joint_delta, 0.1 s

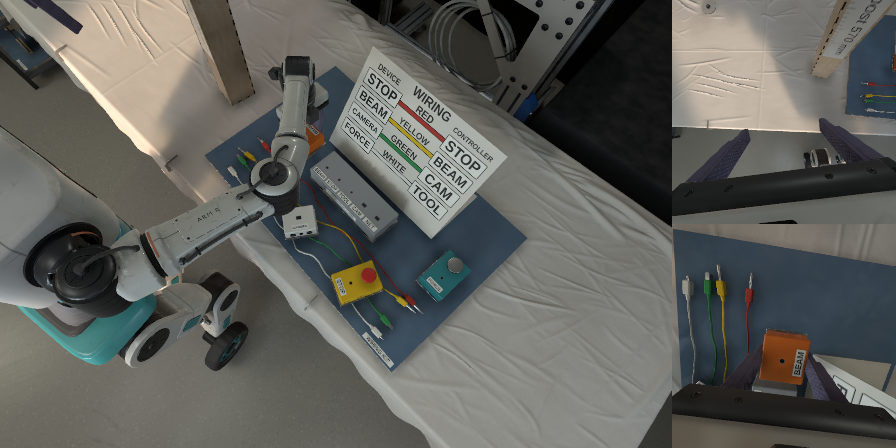R joints 82 23 -90 56 -94 83 -43, 602 -201 81, 0 0 -100, 97 -25 0, 70. L joints 115 72 -79 116 -79 105 -134, 409 336 364, 29 0 -96, 0 -100 0, 128. Torso joints 315. Base. Camera 153 -604 976, 30 20 -93, 56 -83 0

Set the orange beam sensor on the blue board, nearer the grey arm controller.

R486491497484495485495490 L500501500501500500500500 B500500500
